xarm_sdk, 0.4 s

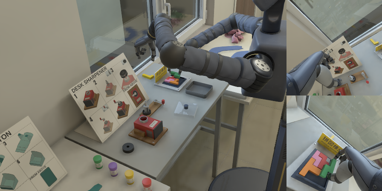R 571 -246 904, 2 -1 -100, 99 -14 2, 32, tips 16 14 124, 15 76 125, 7 45 62, -10 43 56, -22 42 51. L 581 101 1174, 0 0 -100, -100 4 0, 39, tips 15 -10 125, 15 -83 126, 6 -44 74, -10 -40 66, -21 -40 59. Base. Camera -20 1270 1832, 40 -73 -55, -90 -43 -8
right.set_servo_cartesian([570.5, -245.6, 903.5, 178.9, 0.2, 82.0])
right.set_gripper_position(284)
right.move_thumb(15.8, 13.6, 124.3)
right.move_index(14.7, 76.1, 125.0)
right.move_middle(6.6, 45.2, 62.3)
right.move_ring(-10.3, 43.1, 56.1)
right.move_little(-21.9, 42.0, 51.1)
left.set_servo_cartesian([580.5, 101.4, 1173.9, 179.9, 0.1, -92.4])
left.set_gripper_position(341)
left.move_thumb(15.3, -9.8, 124.6)
left.move_index(15.2, -82.8, 125.6)
left.move_middle(6.2, -43.8, 74.0)
left.move_ring(-10.2, -40.4, 65.8)
left.move_little(-21.2, -39.5, 59.3)
base.move(0.0, 0.0, 0.0)

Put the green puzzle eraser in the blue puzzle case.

right.set_servo_cartesian([569.7, -247.7, 899.0, 178.1, -2.3, 83.0])
right.set_gripper_position(150)
right.move_thumb(17.0, 31.2, 121.5)
right.move_index(17.1, 59.7, 122.2)
right.move_middle(6.6, 44.3, 62.9)
right.move_ring(-10.7, 42.7, 55.6)
right.move_little(-21.2, 41.1, 51.8)
left.set_servo_cartesian([580.2, 101.6, 1174.2, 179.9, 0.2, -92.6])
left.set_gripper_position(340)
left.move_thumb(15.3, -9.7, 124.6)
left.move_index(15.3, -82.1, 125.6)
left.move_middle(6.2, -43.6, 73.5)
left.move_ring(-10.4, -40.8, 65.1)
left.move_little(-20.8, -39.5, 59.4)
